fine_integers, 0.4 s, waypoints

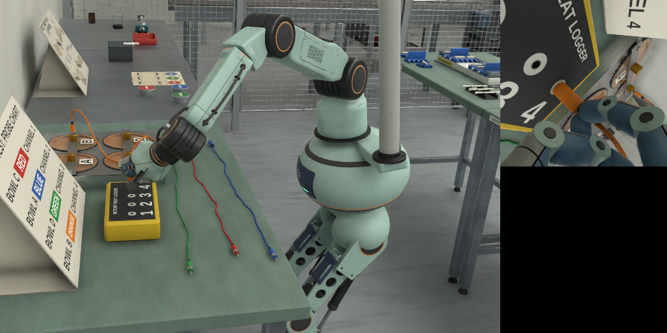R 572 217 89, 39 -70 -60, 29 -52 80, 12, tips 0 28 101, 6 2 142, -7 1 142. Base. Camera 641 1574 689, -24 -89 -39, -97 24 5
57215,21693,8928,21525,5538,2789,1165,0,2827,10086,562,153,14192,-725,138,14203,0,0,0

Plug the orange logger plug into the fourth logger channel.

57334,21525,8676,21555,5535,2762,2289,0,2823,10086,1554,680,14286,-1585,616,14146,19,-34,0
